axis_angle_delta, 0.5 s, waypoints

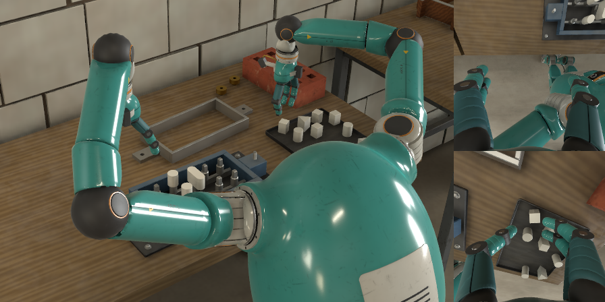R 542 -268 948, 0 0 -100, 49 -87 0, 41, tips 0 -30 145, 12 29 147, -12 28 146. L 244 365 1185, 0 0 -100, 0 -100 0, 126, tips 0 75 145, 12 -74 147, -12 -74 147. Base. Camera -869 859 2059, 68 -45 -58, -54 -84 2

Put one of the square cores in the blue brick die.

right position: 0.4 -1.1 -3.0; rotation: -0.75 -0.41 0.52 0.2; gripper: 4.2; thumb: 0.0 0.0 0.0; index: 0.0 0.0 0.0; middle: 0.0 0.0 0.0
left position: 0.0 0.0 0.0
base: 0.0 0.0 0.0
